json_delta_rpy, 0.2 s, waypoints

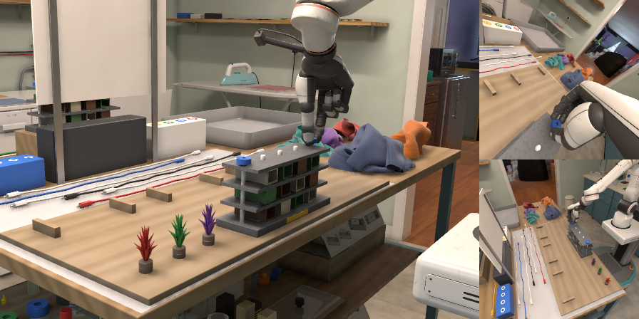R 522 -69 1015, 2 0 -100, 31 -95 0, 16, tips 19 45 177, 34 80 178, 9 84 178, -15 61 79, -31 59 72. Base. Camera -74 975 1233, 59 -78 -23, -79 -61 3

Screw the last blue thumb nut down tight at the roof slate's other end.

{"arm": {"position": {"x": 1.4, "y": 1.0, "z": -1.5}, "rotation": {"roll": 0.0, "pitch": 1.0, "yaw": -26.5}, "grip": 0.01, "thumb": {"thumb_x": 5.2, "thumb_y": 20.5, "thumb_z": -5.8}, "index": {"index_x": -2.5, "index_y": -10.1, "index_z": -3.5}, "middle": {"middle_x": 0.1, "middle_y": -9.9, "middle_z": -4.1}, "ring": {"ring_x": 0.0, "ring_y": -0.2, "ring_z": 0.0}, "little": {"little_x": 0.7, "little_y": -0.1, "little_z": 0.0}}, "base": {"forward": -0.1, "left": 0.0, "turn_left": 0.0}}
